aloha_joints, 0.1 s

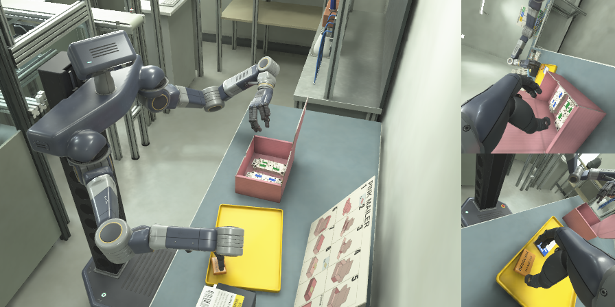R joints 44 87 -77 51 117 -109 -101, 513 -281 909, -1 1 -100, -44 90 1, 68, tips 15 6 124, 24 88 126, 6 88 126, -10 40 66, -22 39 59. L joints 53 69 -39 74 111 -105 -89, 499 260 1003, 37 -40 -84, 31 91 -29, 52, tips 15 -13 124, 24 -80 125, 6 -80 125, -10 -40 66, -22 -39 60. Torso joints 465. Base. Camera 782 -1012 1954, -23 73 -64, 95 31 0
[0.932, 1.201, -0.682, 1.287, 1.935, -1.832, -1.545, 0.54, 0.015, -0.013, 0.124, 0.024, -0.080, 0.125, 0.006, -0.080, 0.125, -0.010, -0.040, 0.066, -0.022, -0.039, 0.060, 0.761, 1.527, -1.339, 0.892, 2.040, -1.902, -1.755, 0.70, 0.015, 0.006, 0.124, 0.024, 0.088, 0.126, 0.006, 0.088, 0.126, -0.010, 0.040, 0.066, -0.022, 0.039, 0.059, 0.465, 0.000, 0.000, 0.000]

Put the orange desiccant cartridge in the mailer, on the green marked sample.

[0.932, 1.201, -0.682, 1.288, 1.935, -1.831, -1.544, 0.54, 0.015, -0.013, 0.124, 0.024, -0.080, 0.125, 0.006, -0.080, 0.125, -0.010, -0.040, 0.066, -0.021, -0.039, 0.060, 0.797, 1.481, -1.339, 0.934, 2.022, -1.846, -1.712, 0.70, 0.015, 0.006, 0.124, 0.024, 0.088, 0.125, 0.006, 0.089, 0.126, -0.010, 0.040, 0.065, -0.021, 0.039, 0.059, 0.465, 0.000, 0.000, 0.000]
